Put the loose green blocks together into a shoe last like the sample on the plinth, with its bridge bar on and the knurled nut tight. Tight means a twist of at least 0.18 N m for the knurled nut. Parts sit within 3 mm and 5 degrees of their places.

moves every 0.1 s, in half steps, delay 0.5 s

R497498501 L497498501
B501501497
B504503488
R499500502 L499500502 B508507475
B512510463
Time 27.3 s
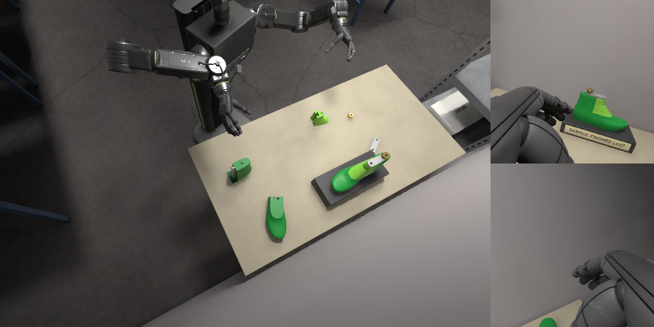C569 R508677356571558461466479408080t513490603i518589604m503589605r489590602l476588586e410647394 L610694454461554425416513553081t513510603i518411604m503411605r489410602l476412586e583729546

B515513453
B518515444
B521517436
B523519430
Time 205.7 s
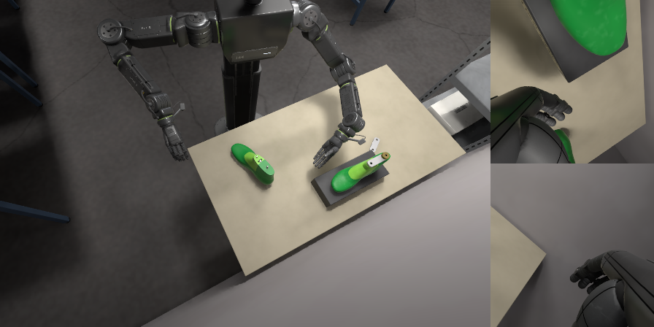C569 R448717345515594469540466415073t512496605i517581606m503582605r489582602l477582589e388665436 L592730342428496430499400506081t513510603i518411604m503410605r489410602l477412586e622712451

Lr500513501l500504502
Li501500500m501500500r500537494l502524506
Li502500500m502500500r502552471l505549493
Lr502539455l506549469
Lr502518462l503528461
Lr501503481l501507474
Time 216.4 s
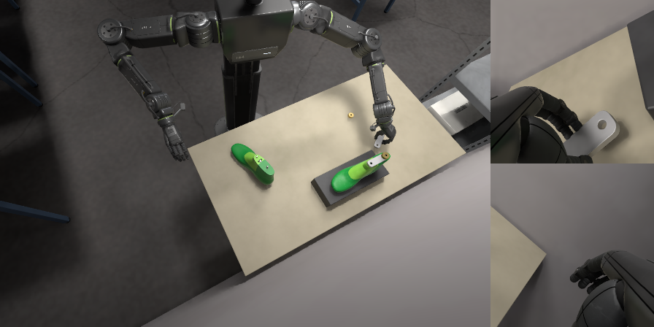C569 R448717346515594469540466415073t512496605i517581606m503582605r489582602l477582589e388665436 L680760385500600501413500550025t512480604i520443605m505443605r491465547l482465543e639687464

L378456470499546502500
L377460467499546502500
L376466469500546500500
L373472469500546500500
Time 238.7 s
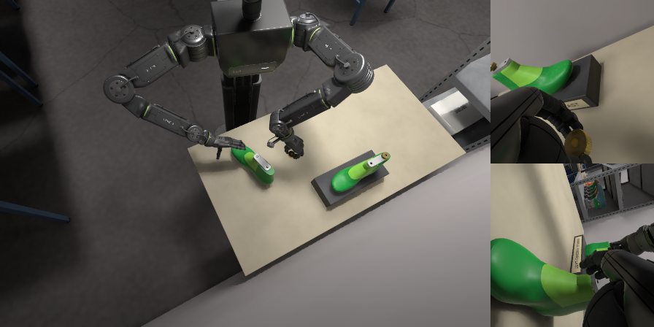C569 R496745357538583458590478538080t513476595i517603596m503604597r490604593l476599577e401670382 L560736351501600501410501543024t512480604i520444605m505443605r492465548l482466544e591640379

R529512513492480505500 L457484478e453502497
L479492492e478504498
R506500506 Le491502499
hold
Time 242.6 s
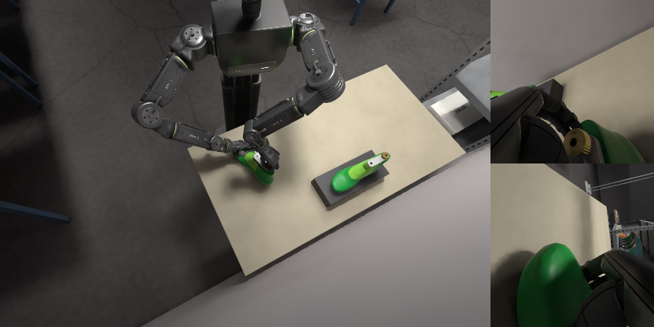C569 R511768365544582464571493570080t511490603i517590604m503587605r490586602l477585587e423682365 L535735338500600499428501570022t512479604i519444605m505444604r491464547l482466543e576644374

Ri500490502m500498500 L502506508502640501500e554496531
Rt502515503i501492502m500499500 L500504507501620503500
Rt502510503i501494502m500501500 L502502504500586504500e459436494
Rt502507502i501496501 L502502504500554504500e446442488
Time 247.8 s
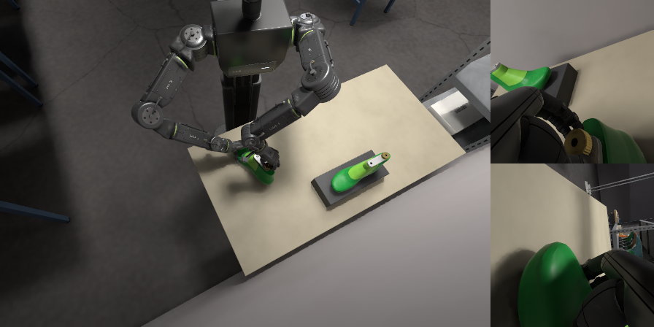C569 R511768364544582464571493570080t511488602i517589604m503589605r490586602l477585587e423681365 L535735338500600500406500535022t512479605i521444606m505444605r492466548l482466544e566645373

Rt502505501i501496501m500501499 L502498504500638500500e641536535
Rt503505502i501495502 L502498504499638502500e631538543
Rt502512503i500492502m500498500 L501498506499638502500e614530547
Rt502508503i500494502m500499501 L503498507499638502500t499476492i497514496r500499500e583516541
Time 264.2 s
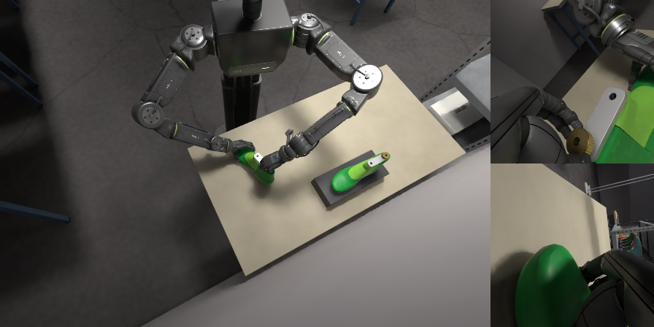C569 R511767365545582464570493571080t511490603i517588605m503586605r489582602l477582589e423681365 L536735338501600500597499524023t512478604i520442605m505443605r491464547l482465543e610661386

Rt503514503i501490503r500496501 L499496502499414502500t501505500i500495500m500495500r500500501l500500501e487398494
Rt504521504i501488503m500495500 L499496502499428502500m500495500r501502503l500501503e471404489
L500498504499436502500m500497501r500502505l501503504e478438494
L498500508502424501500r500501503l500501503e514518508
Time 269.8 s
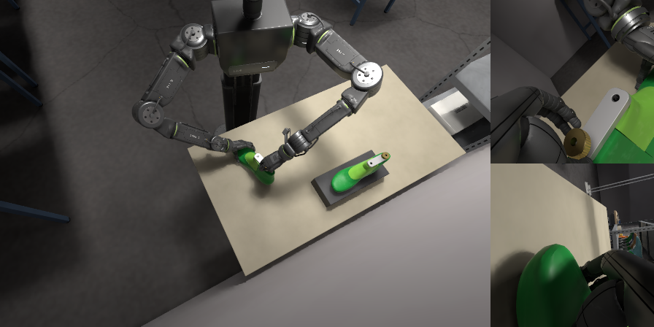C569 R511768365545582464570493571080t511490603i516588604m503586606r489583603l477582589e423681365 L536736338501600500590499545034t512483604i520437605m505437605r491465548l482465544e607653385

Rt503515503i500492502m500498500r500499500 L498496499496362500500l500500501e418506450
Rt503512503i500493502m500499500r501500500 L497498501497362498500e384462441
Rt503513503i501493502m500498500 L499498502498362496500e360430442
Rt503517504i501490503m500497501r501499500 L502498501498362496500l500499501e338410455
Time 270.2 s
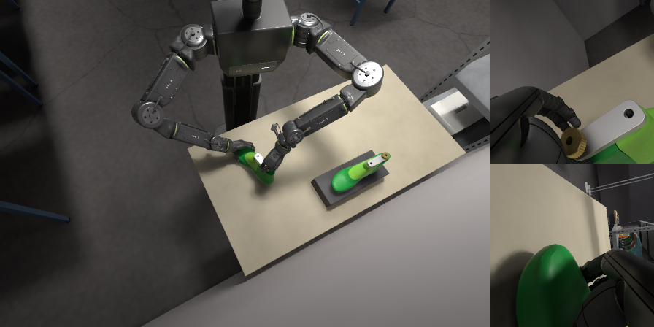C569 R511767365545582464570493571080t511490603i516588604m503586606r488583603l477582589e423681364 L536736340502600503559497581037t512485604i520436605m505435605r491466553l482468548e610657386

Rt503519504i501488503m500496501 L502496501499362494500e332410472
Ri501489503r500498500 L502494501499370494500t500496500i500503500m500503500e349434487
Rt503516503i501491502 L500492500499408497500t500490500i500509500m500509500e399464497
Rt503511503i501493502m500496500r500498500 L501494503501452498500t500487500i500511500m500512500e446484500
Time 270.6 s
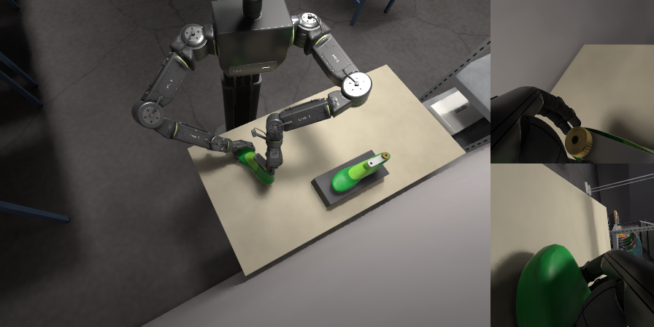C569 R511767365545582464570493571080t511490603i516588604m503586605r488583603l477582589e423681365 L536735339499600502480498598037t512485605i520436605m505436605r491466555l482468549e599661379

Rt503508502i501495502m501497500r500499500 L503496502501482498500t500496499i500504500m500504500
Rt503506502i501496501m501498500 L502498504t501493498i499502499m500500499r500500499l501500499
Rt503508502i500494502r500498500 Lt502484495i498505498m500503497r500500497l501500498
Rt503514504i500490503m500495501r500497501 Lt503477492i498509497m500507496
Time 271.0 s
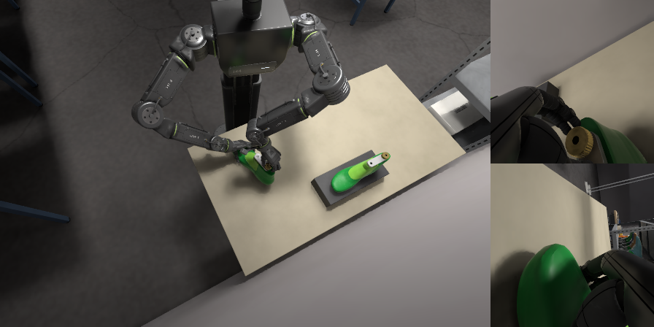C569 R511767365545582464570493571080t511492604i516588605m502587606r489584603l477582589e423681364 L536735338500600500411500546033t512483605i520438605m505437605r491466555l482467550e568646373

Rt504523504i500485504m500493501r500495501 Lt503479493l500500498
Rt503517503i500489503m500494501r500497501 L503498502500510500500t503475491i498514496m499511496r500500498l500500498
Ri500488503 L504498500500544500500t504473489i498516495m499512495r500500498e539506501
Rt504516503i501491502m501496500r500498500 L504498500500582500500t504472488m499513495r500500498l501500498
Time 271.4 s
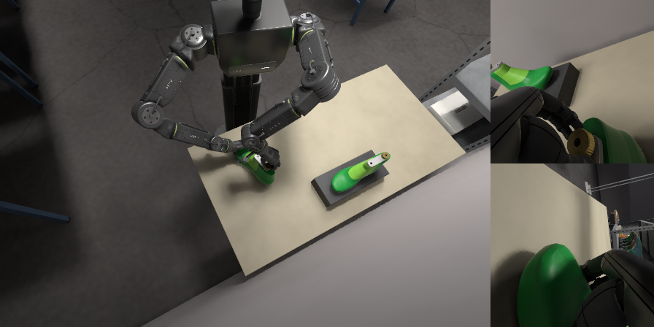C569 R511768365545582464570493571080t511491604i517588604m503588605r489584602l477582589e423681365 L536735338501600500406500533025t512479605i520442605m505442605r491466555l482467550e566645373

Rt504515503 L502498501501608503500t503471488m500512496r500500498
Rt504511503i501493502m501498500r500499500 L502498501501618503500m500511496r500500498l500500498e585490515
Rt503509503i501494502m500499501 L499498502502620501500e615522519
Rt502508502i501496501m500500501 L498498503500620500500r500499498l500499498e627538526
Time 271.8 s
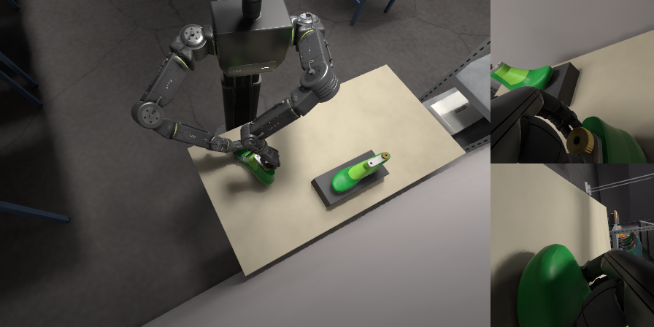C569 R511767365545582464570493571080t511491604i516588604m503587606r489583603l477582589e423681365 L536735338501600500406501535022t512477604i520442605m505443604r491466552l482467547e566645373

Rt503513503i501492502m500498500 L500500504499620502500
Rt503516504 L500500504499620502500e607522540
L500500504501622503500e594520541
Rt503516505m500498500 L500500504501618503500i498516495r500499499l500499499e574518536
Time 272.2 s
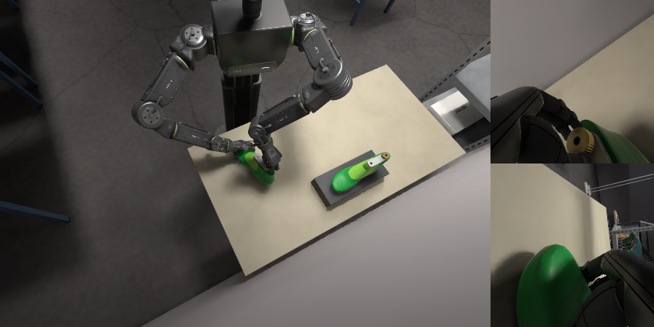C569 R511767365545582464570493571080t511490603i516589604m503586605r489583602l477582589e423681365 L536735338500600501439500579022t513477604i520442605m505444604r492466550l482467545e577643375

Rt503515504i500493502m500499500 L501500503501602503500e545506525
Rt503513504r501499500 L501500503501584503500e522498514
L500500504501572503500
Ri500494502 L500500504501564503500e472460492
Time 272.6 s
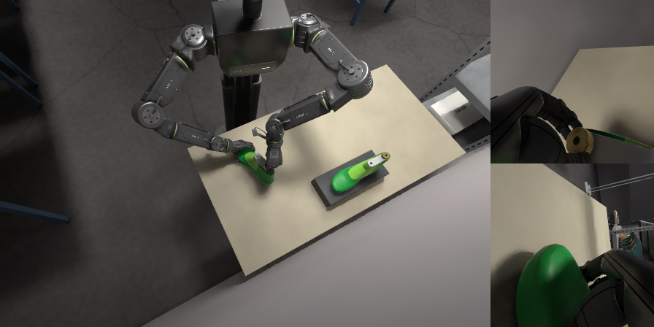C569 R511767365545582464570493571080t511487602i517589604m503587606r489583603l477582589e423681365 L536735338501600501506499600022t512477604i520442605m505444604r492465548l482466543e596648380

Rr500499500 L500500500499554502500
Rt503512504 L500500500497550501500
L501500503499548502500e547590515
L501500506501548503500e541604513
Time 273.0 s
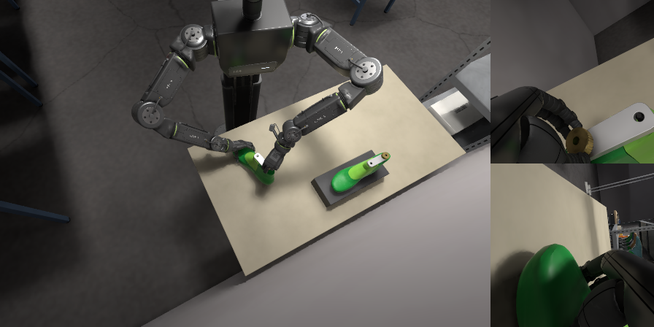C569 R511767365545582464570493571080t512487601i517590604m503587605r489584602l477582589e423681365 L536735338501600501568498573022t511477604i520442605m505443604r492465547l482465543e605648384

L502500504502556501500
L502500504502578501500
L500498504501586503500
L500498504501564503500
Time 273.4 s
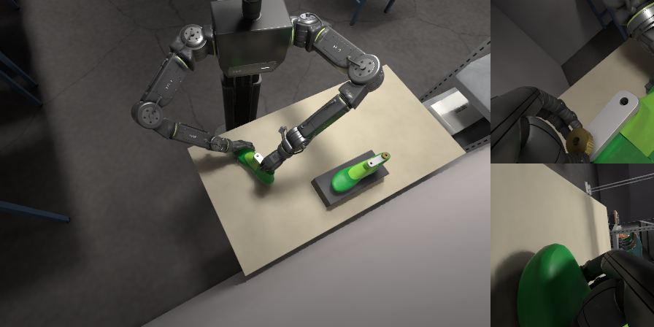C569 R511768365545582464570493571080t511488602i516590604m503588605r489584602l477582589e423681364 L535735338502600500587499550022t511477604i520442605m505443604r492465547l482465543e605647384

hold
hold
hold
Lt506472489r500499500
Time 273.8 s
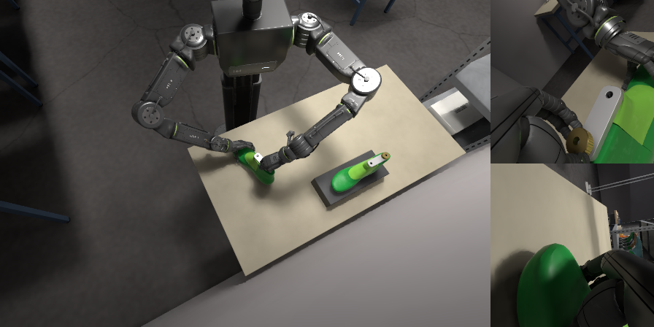C569 R511768365544582464570493571080t511488602i516590604m503588605r489584602l477582589e423681365 L536735338502600501600498510022t511477604i520442605m505443605r492465547l482465543e609667385

hold
Lt503482495i499510498m500508498
L500500504497502501500t500497500i500502500m500501500r500501500
L501502503497486501500t500501500i500499500m500499500
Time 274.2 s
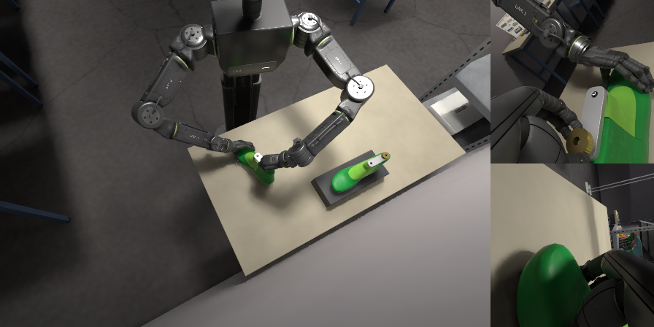C569 R511768365544582464570493571080t511488602i516590604m503588605r489584602l477582589e423681365 L536735339500600501599500489022t511477604i520442605m505443605r492465547l482465543e607669384

L501504503498444499500i500498500m500498500e520464510
L501502503498410499500t500501500i500497500m500498500
Rt503513504i501494502r500498501 L501498503497406501500t501501500i500497500m500498500e502404501
L499496502498420503500t502507500i500494500m500494500r500500501l500501502
L501496503499434502500t502506500i500497500r500501503l500502504e465406488
L500498507501438503500t502504500m501497500l500501503e488462497
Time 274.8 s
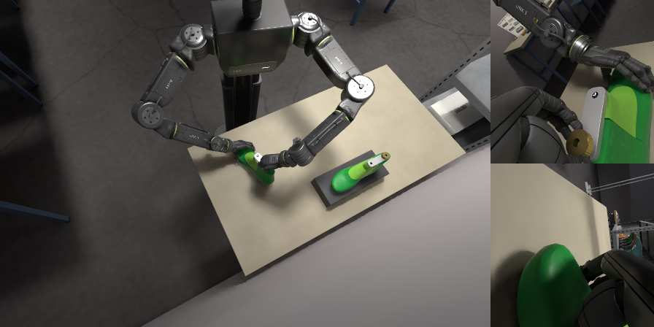C569 R511768365545582464570493571080t512488602i516590604m503588605r489584602l477582589e423681365 L535735338501600500600499499026t510480605i520441605m505442605r492465547l482465542e608668385

Rt502507503i501495502m500498501r500499500 L498500508502422501500r500501506l501502503e528546512
Rt501506502i501496502r501500500e503504499 L500500504499394502500l501501504e534596514
Rt501505501m500499500 L503494495494370501500
Rt501505502 L502492492494360501500r500500502e469566478
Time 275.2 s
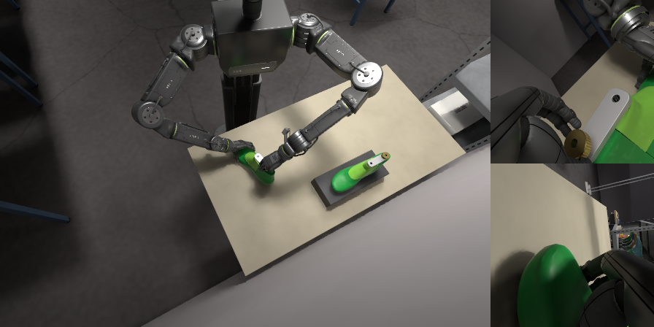C569 R511768365545582464570493571080t512491603i516590604m503588605r489584603l477582589e423681365 L535736338501600499587499549036t512485605i520436605m505436605r492465548l482466544e607651385

Rt502509503i501493502 L499494494494360501500e428524456
Rt502515504i501492503m500497501e503502499 L496496500496362500500e395476442
Ri501491503 L496498502498362499500e360432438
Rt502518504r500499500 L500500500499362497500e338402447
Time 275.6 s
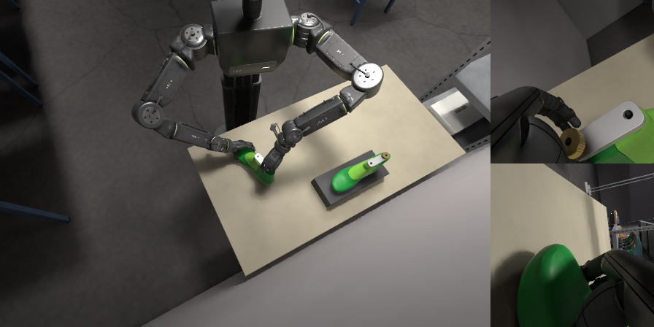C569 R511768365544582464570493571080t512490603i517589604m503587606r489584603l477582589e423681365 L536736339501600502547498588038t513486605i520436605m506435605r492466554l482468549e610661386

Rt502516503m501496500 L504498500499362494500e329402465
Rt502514503 L504494500499364494500t500498500i500502500m500501500e339422483
Ri500489503m501495500r500498500 L503492502498396496500t500492500i500508500m500507500e385454495
Ri501491503 L501494503498440499500t500488500i500513500m500512500e434478500
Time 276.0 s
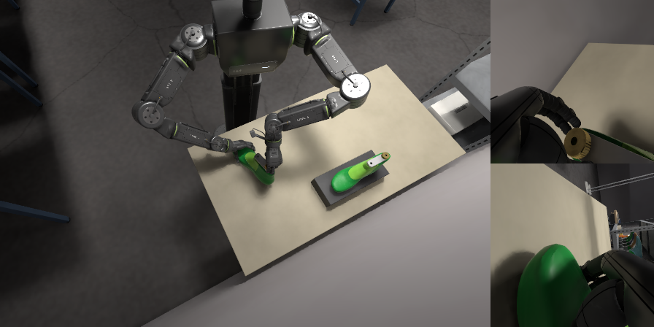C569 R511768365544582464571493570080t511490603i517589604m503588606r490585603l477582589e423681365 L535736339498600501466499594038t513486605i520436605m506436605r492466555l482468550e595660378

Rt502509503i501494502m500497501r500499500 Lt500488500i500509500m500512500
Rt503507502i501495502m500498501 L501498503t500496499i499502499m499501499
Rt502506502i501496502 L501498503503498499500t502484495i498506497m499504497r500500498l500499499
Rt502510503i500493502m500498500r500498500 Lt503474489i498512495m499509494l500500498
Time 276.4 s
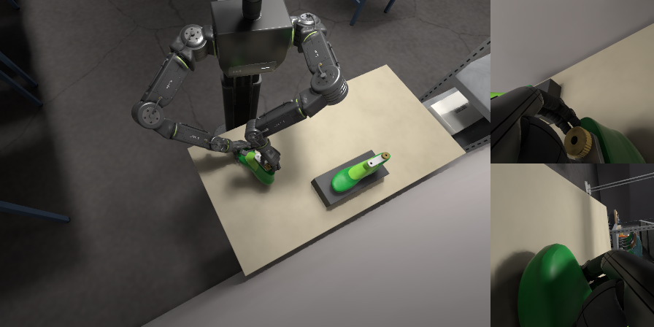C569 R511768365544582464571493570080t511492604i517589604m503587605r490585602l477582589e423681364 L536736338500600500413500550036t513485605i520437605m506436605r492466555l482468550e574648373

Rt502514504i500491503m500496500 L501498503t503474489i498514495m500511495r500500497
Rt503516503i500489503m500495500r500497501 L501498503500502500500t503472489i497518495m500515495l501500498
Rr500496501 L502498504500532500500t503473489r500500498l501499498e528504501
Rt503512503i501491503 L503498502500572500500r500500498e555500503
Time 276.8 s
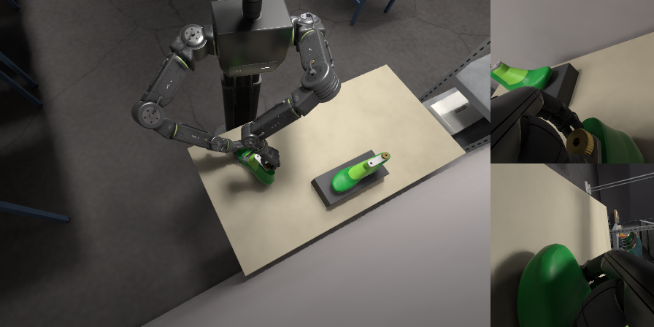C569 R511768365544582464571493570080t512489603i517590604m503588606r490585602l477582589e423681365 L536735338500600499406500534024t513478605i520442606m505442605r492466555l482467549e566645373

Rt503509503i501494502m500497501r500498500 L501498503500602500500r500500498l500500498
Rt502507502i501495502r500499500 L501498503500616500500
Rm501498501 L500498504500620500500i498517494m500513494r500500498l500500498e602508518
Rt502512503i500492502r500498501 L500498504502620501500e630532526
